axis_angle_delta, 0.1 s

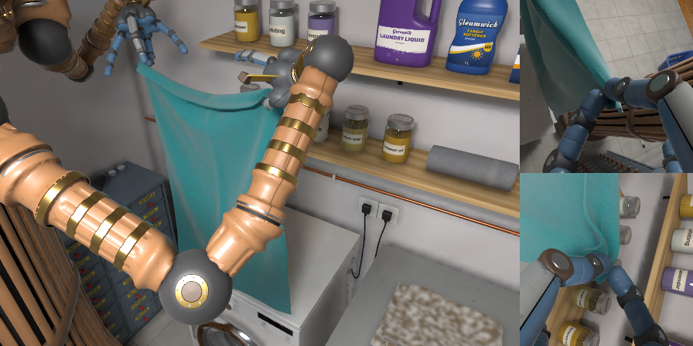R 632 -22 1680, -13 86 -50, 76 41 51, 1, tips 0 -7 177, 116 0 177, 0 14 178, -124 0 174. L 317 290 1692, 8 -75 -65, -22 -65 72, 0, tips 0 11 176, 116 0 177, 4 -9 175, -115 0 177. Camera 445 -861 2014, 14 83 -55, 98 -19 -3

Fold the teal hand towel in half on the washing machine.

right position: 0.5 0.4 -0.4; rotation: 0.15 -0.91 -0.40 0.9; gripper: 0.0; thumb: 0.0 1.8 -1.2; index: 0.0 0.0 0.0; middle: 0.0 -2.9 -2.1; ring: -0.6 0.0 -0.4
left position: 0.5 0.5 -0.2; rotation: 0.93 -0.36 0.00 1.7; thumb: 0.0 -1.7 -1.1; index: 0.0 0.0 -0.1; middle: -0.4 2.4 -1.8; ring: 0.0 0.0 0.0
